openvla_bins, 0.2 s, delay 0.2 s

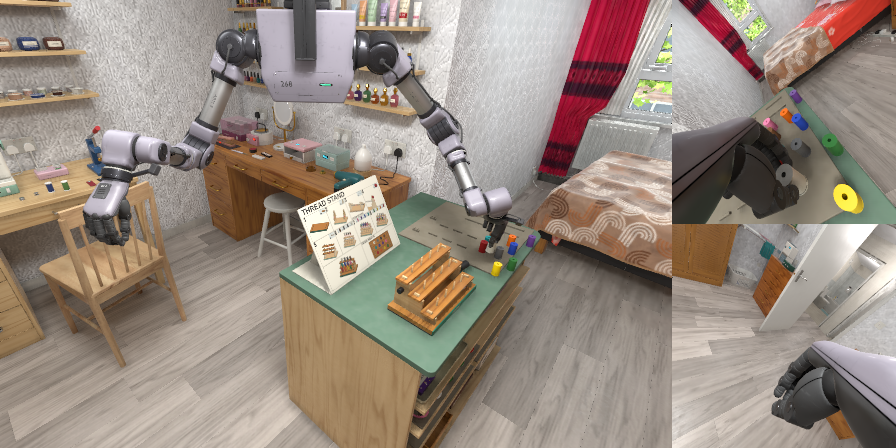R -519 35 837, -1 87 50, -18 49 -86, 3, tips 15 37 125, 21 56 125, 5 55 125, -12 57 122, -30 57 109. L 566 65 1243, -8 86 50, -62 35 -70, 22, tips 15 -28 124, 22 -65 125, 5 -65 124, -12 -41 60, -27 -39 54. Base. Camera 1510, 2 -87 -49

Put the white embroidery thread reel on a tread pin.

128 128 128 128 128 128 11 128 128 128 128 128 128 128 128 128 128 128 128 128 128 128 121 130 118 129 148 150 18 128 127 128 128 129 128 128 128 128 128 127 126 128 127 127 128 128 128
